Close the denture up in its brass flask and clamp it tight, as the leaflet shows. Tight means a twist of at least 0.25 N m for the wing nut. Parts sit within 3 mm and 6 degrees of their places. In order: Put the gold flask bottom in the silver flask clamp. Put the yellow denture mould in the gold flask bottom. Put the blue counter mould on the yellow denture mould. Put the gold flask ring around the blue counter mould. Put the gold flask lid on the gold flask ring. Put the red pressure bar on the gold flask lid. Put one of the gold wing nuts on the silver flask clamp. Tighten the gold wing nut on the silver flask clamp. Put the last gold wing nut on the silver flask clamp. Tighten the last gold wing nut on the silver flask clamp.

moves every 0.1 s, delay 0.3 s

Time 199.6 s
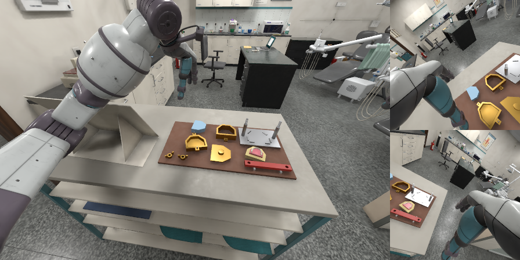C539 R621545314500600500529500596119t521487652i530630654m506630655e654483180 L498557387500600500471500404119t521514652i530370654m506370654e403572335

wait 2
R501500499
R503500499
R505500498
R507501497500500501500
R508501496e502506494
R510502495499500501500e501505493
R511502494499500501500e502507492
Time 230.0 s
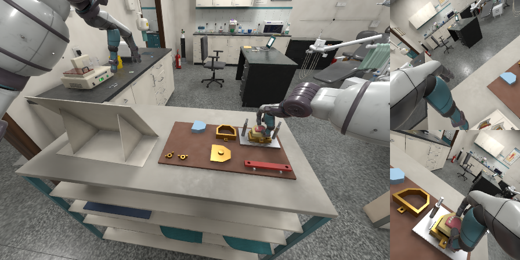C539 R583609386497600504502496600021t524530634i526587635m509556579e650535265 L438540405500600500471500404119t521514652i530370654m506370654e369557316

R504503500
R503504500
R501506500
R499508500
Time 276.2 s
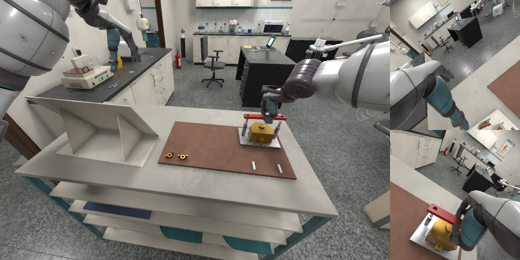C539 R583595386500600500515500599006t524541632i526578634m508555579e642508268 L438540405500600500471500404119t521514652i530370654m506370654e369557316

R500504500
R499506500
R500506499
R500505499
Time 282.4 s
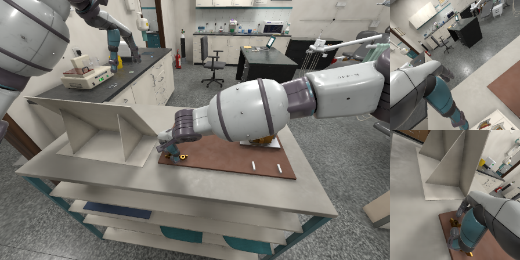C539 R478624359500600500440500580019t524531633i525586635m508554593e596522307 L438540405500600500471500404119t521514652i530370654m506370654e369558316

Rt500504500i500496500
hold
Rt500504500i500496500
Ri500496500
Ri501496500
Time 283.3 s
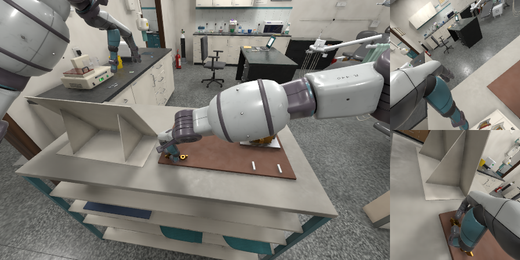C539 R478624359500600500440500580010t524536633i527578635m508554593e596522307 L438540405500600500471500404119t521514652i530370654m506370654e369558316

Rt500503500i500496500
Rt500499500i500499500
Rt500501499i500498499m500500498
Rt500502498m500499496
Rt501504499i501496499
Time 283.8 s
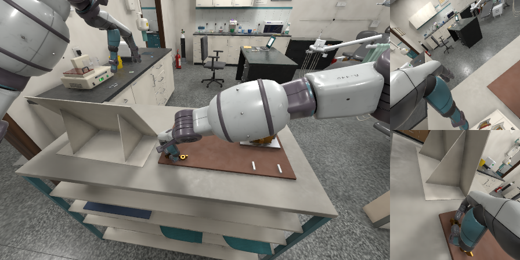C539 R478623359500600500440500580005t524539633i527574636m508554593e596522307 L438540405500600500471500404119t521514652i530370654m506370654e369558316

Rt500504499m500500496
Rm500500496
hold
Ri500496498m500501497
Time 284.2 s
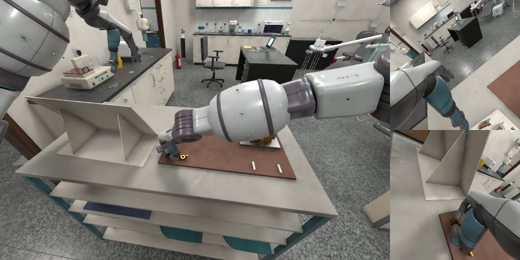C539 R478623359500600500440500580005t524539633i527574635m509554589e596522307 L438540405500600500471500404119t521514652i530370654m506370654e369558316

hold
hold
R500500500
R500496500
R500489500
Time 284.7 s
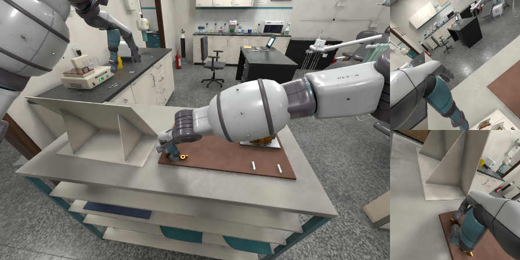C539 R478623359500600500440500580005t524539633i527574636m509555584e596522307 L438540405500600500471500404119t521514652i530370654m506370654e369558316

R502477500500501500500t501503499i501497498m500500499e501480496 Le500501500
R506468501500504500500t501502499e502473493
R523466508500515500500
R541471514500526500500
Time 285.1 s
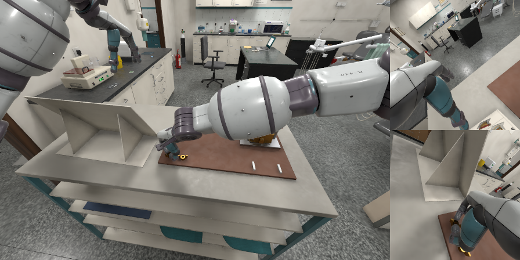C539 R478619358500600500441500580005t524539633i527574635m509555584e596518306 L438540405500600500471500404119t521514652i530370654m506370654e369558316

R553478518500533500500t500503499e523486485
R557483520500536499500e518487487
R558486520499537499500t500504499i500496499m500500499e513488489
R557487520499537499500t500505498i500496498m500500497e511488490
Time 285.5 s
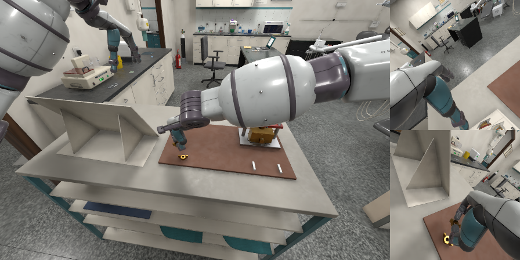C539 R493606364499600500470499595005t525538633i527574635m509555583e604510301 L438540405500600500471500404119t521514652i530370654m506370654e369558316

R557486520500537499500e507489492
R557486520500536498500t500506498i501495498m500501497e504490494
R559485522500537498500e501491496
R559485523500537498500i501494498e500492497
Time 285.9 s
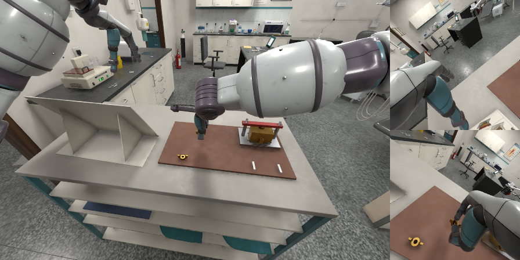C539 R518600372498600500524501597005t524539633i527574635m509555581e610506296 L438540405500600500471500404119t521514652i530370654m506370654e369558316

R559488522500537499500t501506498i501494497e499496499
R559488520499536499500e500500500
R557488519499535498500e498502502
R551490518500532498500e494501504
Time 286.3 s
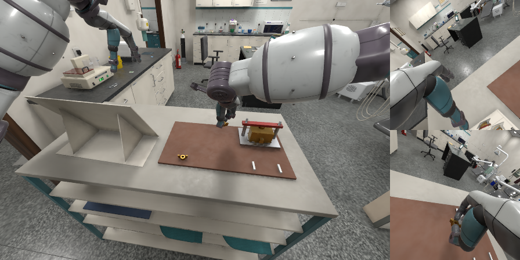C539 R543594381498600501570501571005t524539634i527574636m509556579e612504294 L438540405500600500471500404119t521514652i530370654m506370654e369558316

R534499513500522498500
R517507507500512499500
R506508502
Rt500505498i501496498
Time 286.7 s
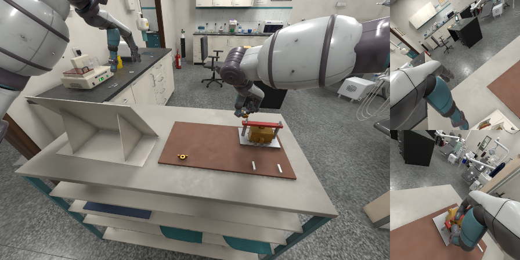C539 R563590388499600500594501535005t524539634i527574636m509556579e611504294 L438540405500600500471500404119t521514652i530370654m506370654e369558316

R500500500500500499500t500503499i501497499m500499501
Rm500499503
Ri500497498
R500500501497500501500m500500503
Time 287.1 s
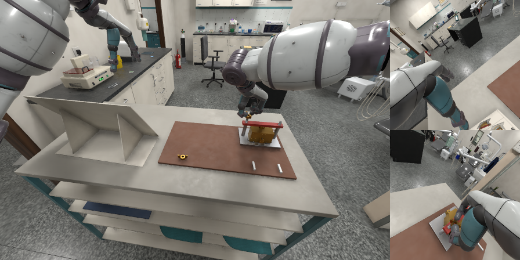C539 R565592388499600500595500531005t524539634i527574636m509556579e611506295 L438540405500600500471500404119t521514652i530370654m506370654e369557316

R501500502495500502500
R501501502494500503500
R501501501495500503500
R501501500497500502500
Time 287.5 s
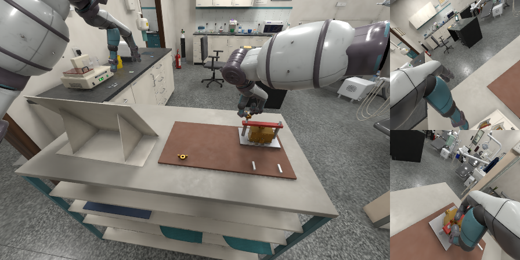C539 R565592388498600496595503531005t524539634i527573635m509555583e610506296 L438540405500600500471500404119t521514652i530370654m506370654e369557316

R501501500
R500504501
R499507501
R499509500
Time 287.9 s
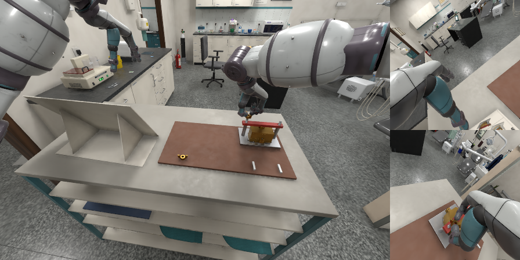C539 R565593388495600492595507530005t524539634i527573635m509555583e610508296 L438540405500600500471500404119t521514652i530370654m506370654e369557316

R500508500
R500507500e499501501
R500506500e498499501
Re498499501
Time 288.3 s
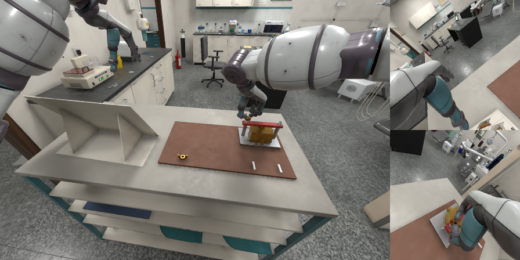C539 R565596389496600492595507530005t524539634i527573635m509555583e610510297 L438540405500600500471500404119t521514652i530370654m506370654e369557316

R500502500
hold
hold
hold
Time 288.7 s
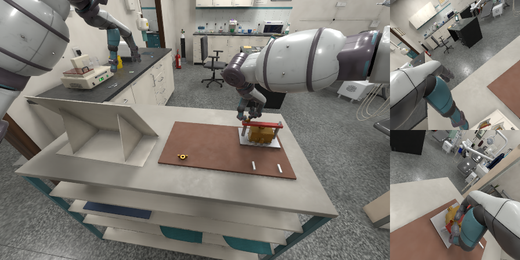C539 R565597389495600492595507530005t524539634i527574635m509555583e610510297 L438540405500600500471500404119t521514652i530370654m506370654e369558316

R500501499t500501500i500499500
Rt500499500i500501500
hold
Rt500498500i500501500
R500500500500499500500t500498500i500502500
Rt500496500i499504500
R500499500t500494500i499509500m500500503
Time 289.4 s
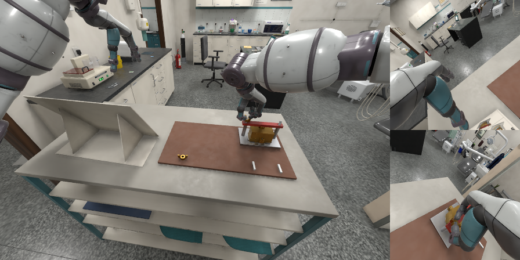C539 R565597389495600492595507530006t524538634i527575635m509555583e610510297 L438540405500600500471500404119t521514652i530370654m506370654e369557316

R500497499502500499500t500491501i499510500m500499506
R500495499504501498500t500490501i499511500m500500507
R499493499505501497500t499490503i498510501m500500506
R500493499505500497500t497490509i498510507
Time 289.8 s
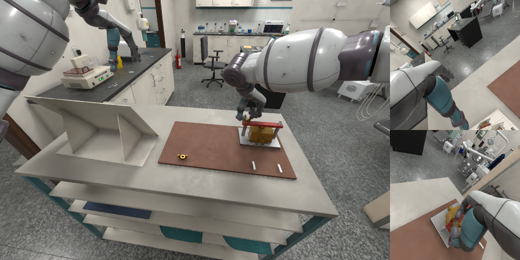C539 R565597388496600493595506531017t524532634i526583635m509555586e610509297 L438540405500600500471500404119t521514652i530370654m506370654e369557316

R502495500t496490513i497510512m500500502
R505497502502500499500t498491514i497510516
R508499505t502493510i499504511
R511500506t503497505i500503506
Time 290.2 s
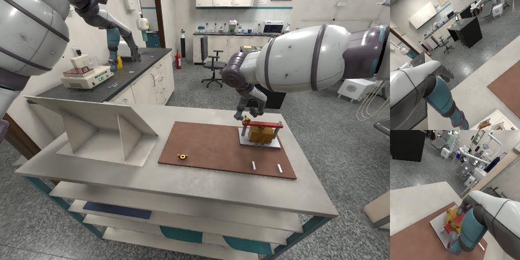C539 R566594389499600499595501531037t521518643i523597643m509555592e611507296 L438540405500600500471500404119t521514652i530370654m506370654e369557316

R510500506i500502502
R508500506500499500500t499499500
R505500512500496500500t499498500i500501500
R504500518500494500500t498499500e497501502
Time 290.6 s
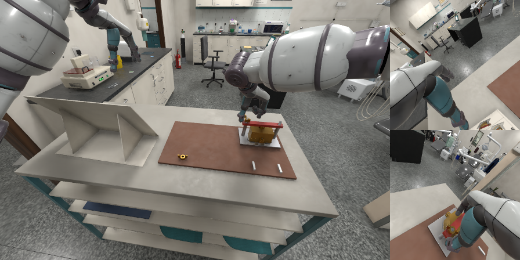C539 R569594391500600500595500531047t523512653i521604655m509555592e612507295 L438540405500600500471500404119t521514652i530370654m506370654e369557316

R507500519500493500500e497500502
R511500516501492500500
R515500509501492500500t500501500
R518500503501493500500
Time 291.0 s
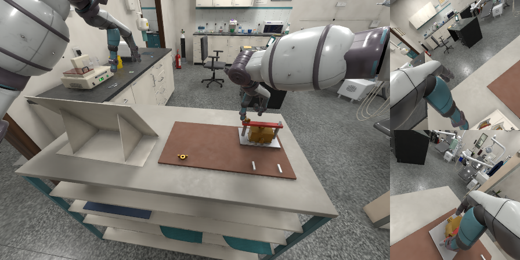C539 R572594397500600499592500538050t521510653i521605655m509555592e611508296 L438540405500600500471500404119t521514652i530370654m506370654e369558316

R517500496501493500500t499504500
R514500489500492500500t497505500
R507500484500492500500t493506500
R501500482500491500500t493503500
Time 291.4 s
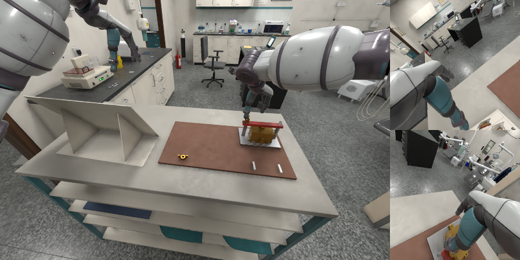C539 R578594399500600500588500548052t527507653i521605655m509555592e616509293 L438540405500600500471500404119t521514652i530370654m506370654e369558316

R492501484500491500500t493500500e510494490
R484501488500491500500t494497500
R480501495500492500500t496495500
R480501502500492500500t499494500
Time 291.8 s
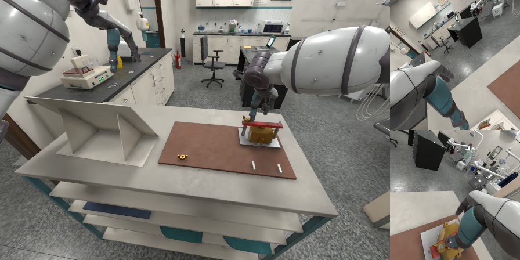C539 R578594393500600500582500558044t521516653i521605655m509555592e622507288 L438540405500600500471500404119t521514652i530370654m506370654e369558316

R481501509500492501500t501494500
R484500515500493501500t503494500
R490500519500493500500t504496500e489502509
R496500521500493500500t506499500e493503506
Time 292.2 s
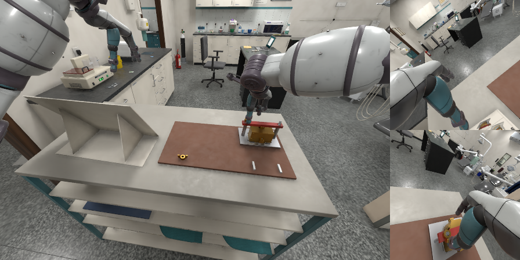C539 R570594393500600500574500567048t516512653i521605655m509555592e621507289 L438540405500600500471500404119t521514652i530370654m506370654e369557316

R505500519501493500500t507501500e499503502
R511501516501493500500t506504500
R516501510501493500500t504506500
R518501503500492501500t502507500
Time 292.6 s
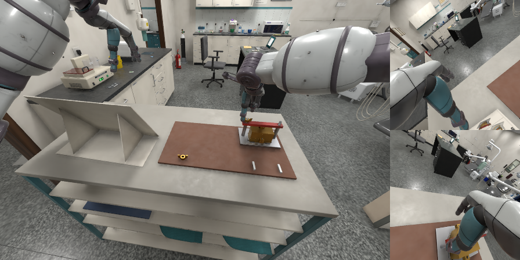C539 R569594401500600500566500575055t520504653i521605655m509555592e618509292 L438540405500600500471500404119t521514652i530370654m506370654e369558316

R517500495500492501500t499507500
R514501489501492500500t494507500
R507500484501492500500t493504500
R500501482500492500500t492501500e514495486
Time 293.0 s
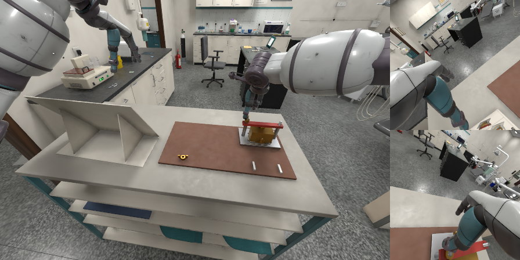C539 R574595403500600499557501582050t528510653i521605655m509555592e623511288 L438540405500600500471500404119t521514652i530370654m506370654e369558316

R492501483500492500500t493498500
R485501486500492500500t494495500
R480501493500492500500t497494500
R479500499500493500500t499493500
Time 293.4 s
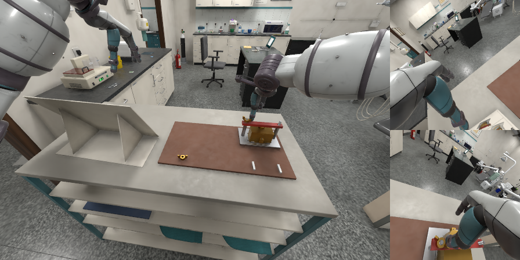C539 R574595397500600500548500588043t521517653i521605655m509555592e628509283 L438540405500600500471500404119t521514652i530370654m506370654e369558316

R486501501t502494501
Rt504495501
R500500500500500501500t506497501
Rt506499500
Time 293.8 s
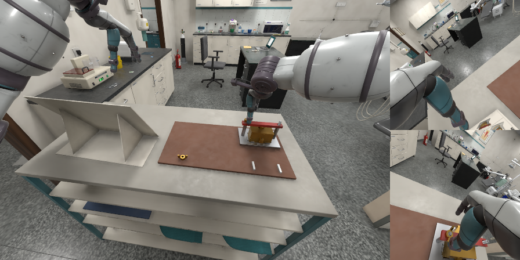C539 R567595396500600500539500592049t516510653i521605655m509555592e628510284 L438540405500600500471500404119t521514652i530370654m506370654e369558316

R500500500500500500500t506500500
R498500502t505501500
R492500507500497500500t504502500
R486499513500494500500e490501509
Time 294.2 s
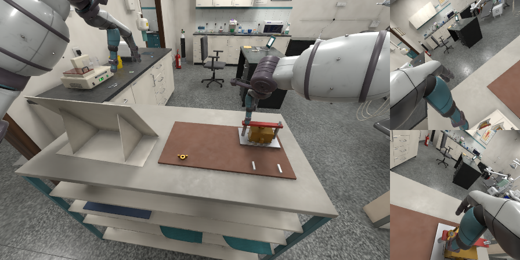C539 R567595396500600500539500592052t520508653i521605655m509555592e628510284 L438540405500600500471500404119t521514652i530370654m506370654e369558316

R488499518500493500500t504503500e489502510
R494499520500493500500e491502508
R503500518500493500500t502505500
R510500514500493500500
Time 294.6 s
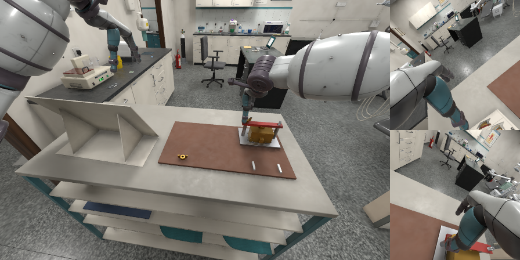C539 R563595400500600500532500595053t522507653i521605655m509555592e625511287 L438540405500600500471500404119t521514652i530370654m506370654e369558316

R514500508501492500500t499505500
R516500501501492500500t498505500
R515500493500493501500t496504500
R513501488500493501500t495503500
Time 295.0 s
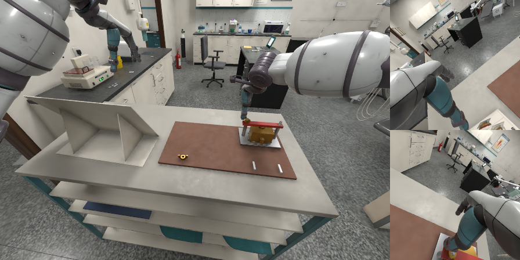C539 R566594406500600500521500598050t526509653i521605655m509555592e625513288 L438540405500600500471500404119t521514652i530370654m506370654e369557316

R507501483500492500500t494500500e516499485
R500502480500492500500t493496500e514498486
R492501481500492500500t495493500e510499490
R485502483500492500500t498492500e506500494
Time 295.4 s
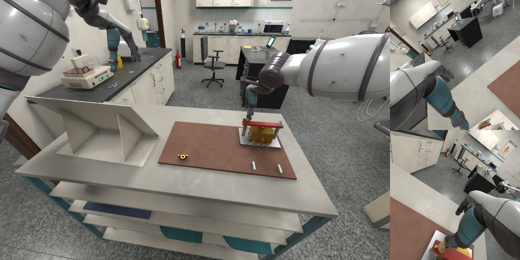C539 R570594402500600500511500599042t524518653i521605655m509555592e631514282 L438540405500600500471500404119t521514652i530370654m506370654e369558316

R479501491500492500500t500492500e499500501
R477502498499492500500t502493500e495501505
R479501506499492501500t504495500e491501509
R483500512500493501500t505497500e489504512
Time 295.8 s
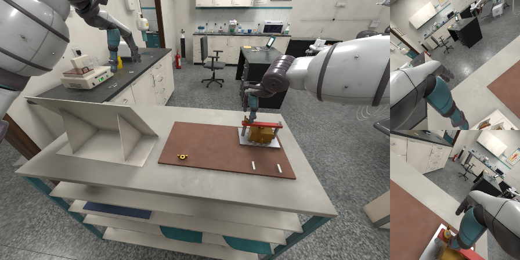C539 R565595396500600501499499600048t517512653i521605655m509555592e633513280 L438540405500600500471500404119t521514652i530370654m506370654e369558316

R489500516500493500500t506500500e490506511
R495500518500493500500t505503500e491509511
R503499518500493500500t504506500e495509507
R510500515500493500500t502508500e499508503
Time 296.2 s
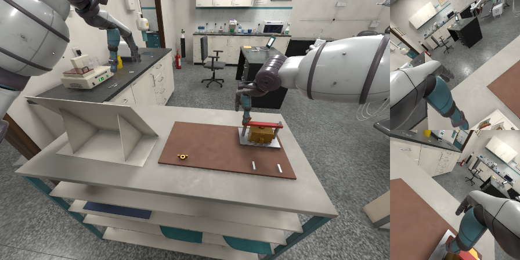C539 R558595400500600500487500599056t520504653i521605655m509555592e629515285 L438540405500600500471500404119t521514652i530370654m506370654e369558316

R515500508501492501500t499508500e506508497
R517500501501492501500t496507500
R517500493500493500500t494505500
R513500487500492500500t493502500
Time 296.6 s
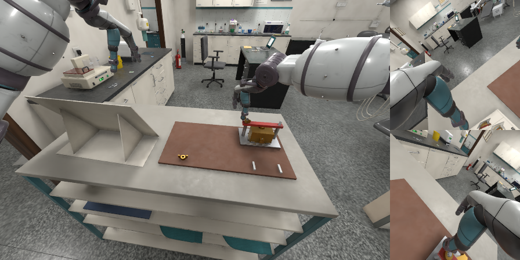C539 R560595406500600500476500597051t527509653i521605655m509555592e629518286 L438540405500600500471500404119t521514652i530370654m506370654e369558316

R507501483500492500500t493498500
R501502480500492500500t495495500
R493501480500492500500t497493500
R485501482499492500500t500492501e505500495
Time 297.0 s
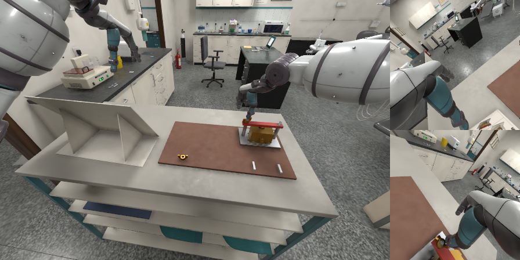C539 R565594402500600500466500594042t521518653i521605655m509555592e634520282 L438540405500600500471500404119t521514652i530370654m506370654e369558316

R480501489499493500500t503492501e498499502
R478500496500493500500t505494501e494500507
R479500504500493501500t507497500e491504510
R482499510500493501500t507501500
